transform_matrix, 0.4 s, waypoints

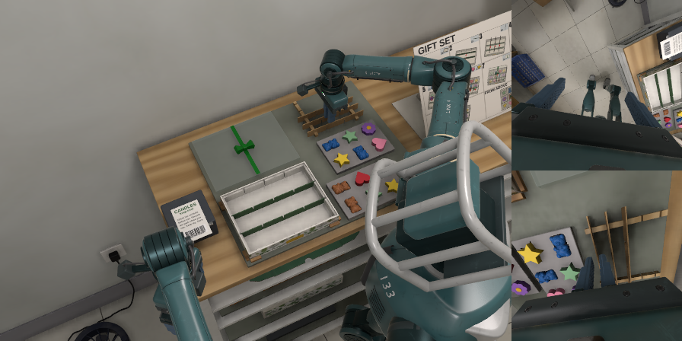R 335 -572 930, 0 0 -100, 64 -77 0, 12. L 477 158 1189, 0 0 -100, 0 -100 0, 110. Base. Camera 186 483 2147, 21 -55 -81, -96 -26 -7
right matrix: 0.770 0.638 0.002 0.335 0.638 -0.770 0.001 -0.572 0.003 0.000 -1.000 0.930; gripper: 0.012
left matrix: 1.000 0.002 0.000 0.477 0.002 -1.000 -0.001 0.158 0.000 0.001 -1.000 1.189; gripper: 0.110
base: 0.000 0.000 0.000

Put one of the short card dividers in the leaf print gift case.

right matrix: 0.766 0.643 -0.001 0.319 0.643 -0.766 0.003 -0.586 0.001 -0.002 -1.000 0.896
